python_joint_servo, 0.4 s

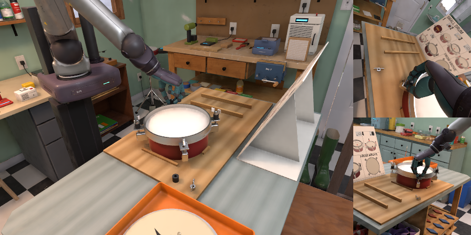R joints 25 32 46 118 13 10 -57, 462 184 102, 0 0 -100, 58 81 0, 10, tips 15 34 124, 24 60 125, 6 58 124, -10 43 56, -22 42 51. Torso joints 753. Base. Camera 1039 -318 469, -64 58 -50, 69 72 -5
arm.servo_j([0.438, 0.562, 0.802, 2.068, 0.233, 0.170, -0.989])
arm.gripper.move(0.010)
arm.move_thumb(0.015, 0.034, 0.124)
arm.move_index(0.024, 0.060, 0.125)
arm.move_middle(0.006, 0.058, 0.124)
arm.move_ring(-0.010, 0.043, 0.056)
arm.move_little(-0.022, 0.042, 0.051)
torso.move(0.753)
base.move(0.000, 0.000, 0.000)

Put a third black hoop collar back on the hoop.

arm.servo_j([0.428, 0.586, 0.791, 2.068, 0.224, 0.147, -0.994])
arm.gripper.move(0.000)
arm.move_thumb(0.015, 0.046, 0.121)
arm.move_index(0.022, 0.052, 0.122)
arm.move_middle(0.006, 0.054, 0.122)
